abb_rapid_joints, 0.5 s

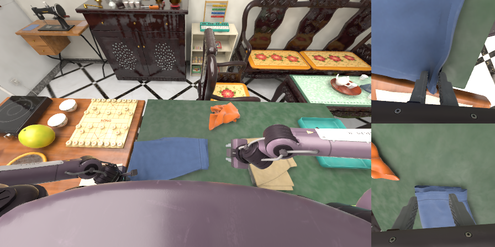R joints 104 66 -137 142 -45 -39 60, 328 -194 951, 36 10 -93, -93 3 -36, 50. L joints 50 81 -113 120 -32 -32 33, 202 321 787, 0 0 -100, -98 -18 0, 17. Torso joints 822. Base. Head 2 58. Camera 123 3 1519, 53 2 -84, 4 -100 0
T_ROB_R: MoveAbsJ [103.7,65.7,-137.3,141.9,-45.4,-39.1,59.7], vmax, fine, tool0;
T_ROB_R: g_MoveTo 50.2;
T_ROB_L: MoveAbsJ [49.6,81.0,-112.7,120.0,-32.2,-32.1,32.7], vmax, fine, tool0;
T_ROB_L: g_MoveTo 17.2;
Set_torso [822.3];
Set_base [0.0,0.0,0.0];
Set_head [2.1,57.5];

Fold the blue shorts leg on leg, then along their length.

T_ROB_L: MoveAbsJ [49.9,81.1,-112.4,120.7,-33.4,-32.8,33.5], vmax, fine, tool0;
T_ROB_L: g_MoveTo 31.2;
Set_head [2.2,57.5];
